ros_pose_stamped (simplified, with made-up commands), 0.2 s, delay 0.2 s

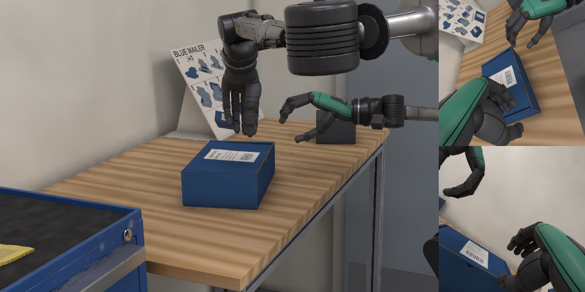R 469 82 136, 67 41 -62, 53 31 79, 40, tips 15 19 124, 21 74 125, 4 74 125, -12 75 122, -28 77 109. L 426 275 179, -9 11 -99, -64 76 14, 26, tips 15 -26 124, 21 -67 125, 4 -67 125, -13 -68 122, -28 -70 109. Base. Camera -387 1209 484, 67 -69 -26, -73 -69 -3
right_pose: {position: {x: 0.4692, y: 0.0819, z: 0.1359}, orientation: {x: 0.446, y: 0.780, z: 0.382, w: 0.214}}
right_gripper: {position: 0.0401}
right_thumb: {thumb_x: 0.0149, thumb_y: 0.0192, thumb_z: 0.1244}
right_index: {index_x: 0.0210, index_y: 0.0741, index_z: 0.1251}
right_middle: {middle_x: 0.0037, middle_y: 0.0745, middle_z: 0.1254}
right_ring: {ring_x: -0.0121, ring_y: 0.0751, ring_z: 0.1215}
right_little: {little_x: -0.0278, little_y: 0.0770, little_z: 0.1091}
left_pose: {position: {x: 0.4256, y: 0.2751, z: 0.1790}, orientation: {x: 0.342, y: -0.937, z: -0.067, w: 0.025}}
left_gripper: {position: 0.0261}
left_thumb: {thumb_x: 0.0148, thumb_y: -0.0260, thumb_z: 0.1242}
left_index: {index_x: 0.0207, index_y: -0.0669, index_z: 0.1250}
left_middle: {middle_x: 0.0042, middle_y: -0.0672, middle_z: 0.1253}
left_ring: {ring_x: -0.0126, ring_y: -0.0679, ring_z: 0.1217}
left_little: {little_x: -0.0276, little_y: -0.0699, little_z: 0.1094}
base: {forward: 0.0000, left: 0.0000, turn_left: 0.000}

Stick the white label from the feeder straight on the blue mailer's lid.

right_pose: {position: {x: 0.5198, y: 0.1168, z: 0.1375}, orientation: {x: 0.453, y: 0.792, z: 0.357, w: 0.200}}
right_gripper: {position: 0.0402}
right_thumb: {thumb_x: 0.0150, thumb_y: 0.0192, thumb_z: 0.1244}
right_index: {index_x: 0.0210, index_y: 0.0748, index_z: 0.1251}
right_middle: {middle_x: 0.0036, middle_y: 0.0742, middle_z: 0.1248}
right_little: {little_x: -0.0278, little_y: 0.0772, little_z: 0.1091}
left_pose: {position: {x: 0.4251, y: 0.2752, z: 0.1791}, orientation: {x: 0.342, y: -0.937, z: -0.067, w: 0.026}}
left_thumb: {thumb_x: 0.0146, thumb_y: -0.0260, thumb_z: 0.1241}
left_index: {index_x: 0.0207, index_y: -0.0670, index_z: 0.1249}
left_middle: {middle_x: 0.0042, middle_y: -0.0678, middle_z: 0.1251}
left_ring: {ring_x: -0.0126, ring_y: -0.0680, ring_z: 0.1218}
left_little: {little_x: -0.0276, little_y: -0.0700, little_z: 0.1094}
base: {forward: 0.0001, left: 0.0000, turn_left: 0.000}
